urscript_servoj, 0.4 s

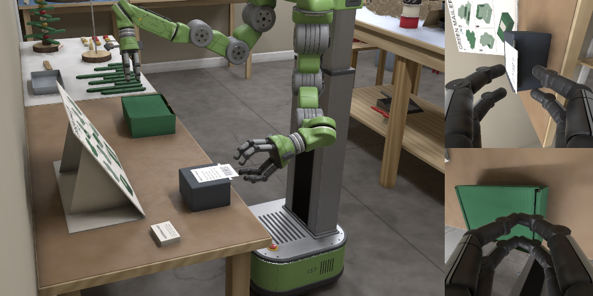R joints 5 38 68 10 90 -150 164, 633 -138 987, 4 44 -90, -9 -89 -44, 0, tips 19 -5 146, 18 4 146, -18 4 146, -18 -5 147. L joints 64 -5 48 71 92 -91 -33, 507 565 920, 96 -4 -27, -27 1 -96, 34, tips 18 25 147, 18 -25 147, -18 -25 147, -18 25 147. Torso joints 579. Base. Camera 1067 1708 1574, -36 -83 -42, -92 40 1
servoj([0.0923, 0.6550, 1.1918, 0.1809, 1.5725, -2.6137, 2.8670]) # right
rq_move(255) # right
set_thumb([0.019, -0.005, 0.146]) # right
set_index([0.018, 0.004, 0.146]) # right
set_middle([-0.018, 0.004, 0.146]) # right
set_ring([-0.018, -0.005, 0.147]) # right
servoj([1.1170, -0.0898, 0.8357, 1.2426, 1.6073, -1.5815, -0.5753]) # left
rq_move(186) # left
set_thumb([0.018, 0.025, 0.147]) # left
set_index([0.018, -0.025, 0.147]) # left
set_middle([-0.018, -0.025, 0.147]) # left
set_ring([-0.018, 0.025, 0.147]) # left
set_torso([0.579])
set_base([0.000, 0.000, 0.0000])

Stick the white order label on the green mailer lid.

servoj([0.0924, 0.6534, 1.1950, 0.1800, 1.5737, -2.6148, 2.8679]) # right
set_thumb([0.019, 0.023, 0.126]) # right
set_index([0.018, -0.037, 0.113]) # right
set_middle([-0.018, -0.037, 0.112]) # right
set_ring([-0.018, 0.037, 0.112]) # right
servoj([1.0511, -0.0414, 0.8084, 1.2052, 1.5444, -1.5003, -0.5937]) # left
rq_move(208) # left
set_thumb([0.018, 0.019, 0.147]) # left
set_index([0.018, -0.019, 0.147]) # left
set_middle([-0.018, -0.018, 0.147]) # left
set_ring([-0.018, 0.019, 0.147]) # left
set_base([0.000, 0.000, 0.0001])
